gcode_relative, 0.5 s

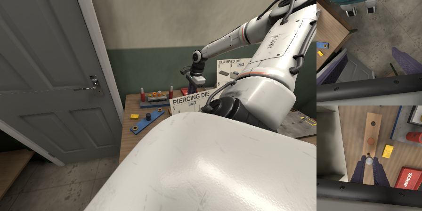R 184 -653 107, 0 0 -100, 64 -77 0, 21. L 366 72 491, 0 0 -100, 0 100 0, 128. Base. Head -62 40. Camera 109 -75 515, 35 -67 -65, -88 -47 0

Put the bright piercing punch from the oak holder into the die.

T1 G91 G1 X78.9 Y0.5 Z44.3 A0.0 B0.0 C-1.5 S0.4
